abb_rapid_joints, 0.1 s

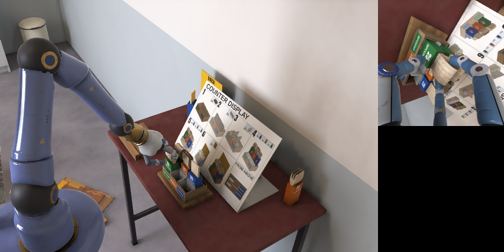R joints -41 22 -35 136 10 -11 14, 522 20 930, 61 -12 -78, 76 -18 62, 48, tips 0 -39 146, 26 11 150, -27 12 149. Torso joints 536. Base. Camera -109 -731 1812, 55 57 -61, 72 -69 1
MoveAbsJ [-40.7,22.1,-34.7,136.3,9.9,-11.0,14.4], vmax, fine, tool0;
g_MoveTo 47.9;
Set_thumb [0.0,-38.7,146.5];
Set_index [25.8,10.9,149.8];
Set_middle [-26.7,11.7,149.4];
Set_torso [536.0];
Set_base [0.0,0.0,0.0];

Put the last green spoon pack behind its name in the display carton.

MoveAbsJ [-39.8,21.9,-34.0,136.4,9.1,-11.1,14.4], vmax, fine, tool0;
g_MoveTo 33.4;
Set_index [14.2,9.0,146.9];
Set_middle [-15.3,9.2,146.6];
Set_base [0.0,-0.1,0.0];
